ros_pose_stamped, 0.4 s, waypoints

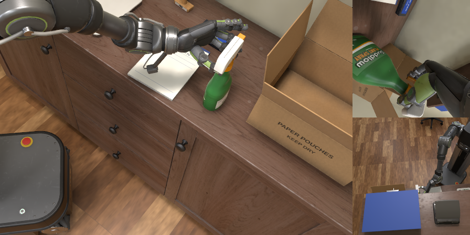R 713 -58 174, 71 -70 -9, 71 70 9, 51, tips 19 7 114, 27 72 114, 6 76 115, -16 124 97, -36 109 82. Camera 447 -567 805, 16 49 -86, 98 -15 10
pose: {position: {x: 0.7131, y: -0.0578, z: 0.1743}, orientation: {x: 0.310, y: 0.668, z: -0.230, w: 0.636}}
gripper: {position: 0.0512}
thumb: {thumb_x: 0.0194, thumb_y: 0.0068, thumb_z: 0.1137}
index: {index_x: 0.0274, index_y: 0.0720, index_z: 0.1139}
middle: {middle_x: 0.0060, middle_y: 0.0764, middle_z: 0.1152}
ring: {ring_x: -0.0157, ring_y: 0.1236, ring_z: 0.0968}
little: {little_x: -0.0364, little_y: 0.1090, little_z: 0.0822}

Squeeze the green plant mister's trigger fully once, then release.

pose: {position: {x: 0.7128, y: -0.0583, z: 0.1737}, orientation: {x: 0.310, y: 0.669, z: -0.230, w: 0.635}}
gripper: {position: 0.0362}
thumb: {thumb_x: 0.0193, thumb_y: 0.0114, thumb_z: 0.1136}
index: {index_x: 0.0278, index_y: 0.0670, index_z: 0.1138}
middle: {middle_x: 0.0060, middle_y: 0.0696, middle_z: 0.1142}
ring: {ring_x: -0.0156, ring_y: 0.1237, ring_z: 0.0969}
little: {little_x: -0.0366, little_y: 0.1093, little_z: 0.0816}
